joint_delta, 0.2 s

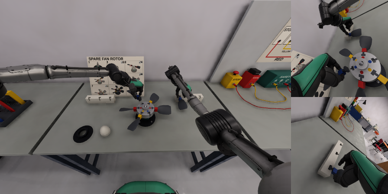R joints 58 4 -26 49 -13 -106 97, 618 -252 74, 0 0 -100, 2 -100 0, 19, tips 15 23 124, 15 71 125, 7 43 74, -10 40 66, -21 39 59. L joints 104 36 -114 94 88 -36 11, 548 49 138, 3 2 -100, -66 75 0, 3, tips 15 -34 124, 16 -59 125, 7 -45 63, -10 -42 56, -22 -42 51. Torso joints 297. Base. Head 0 39. Camera 118 0 537, 73 0 -69, 0 -100 0

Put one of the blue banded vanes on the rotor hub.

R500500500500500500500501t500499500i500499500m500500500r500500500l500500500 L465489535470579490343497t504468484i507532483r500500500l500500500 B500500500
